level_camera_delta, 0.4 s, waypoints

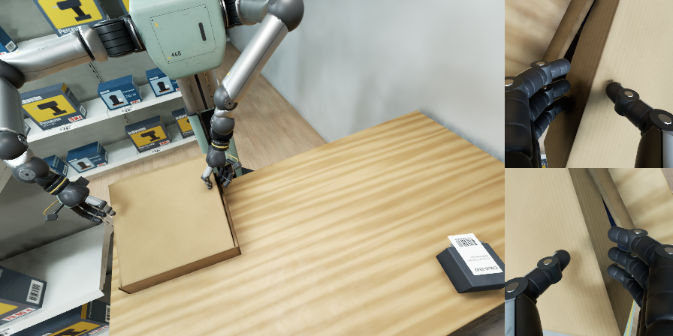R -577 610 391, 41 91 -9, -89 42 19, 40, tips 0 -29 145, 23 28 147, 0 28 147, -23 28 146. L -213 638 507, -29 91 -31, -61 -42 -67, 38, tips 0 28 144, 23 -28 147, 0 -28 147, -23 -27 147. Base. Camera 805, -9 74 66, 99 12 0

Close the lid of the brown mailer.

R500466500500500500499t500500500i500499500m500500500r500500500 L499501500500500500498t500498500i500500500m500500500r500504500 B500500500
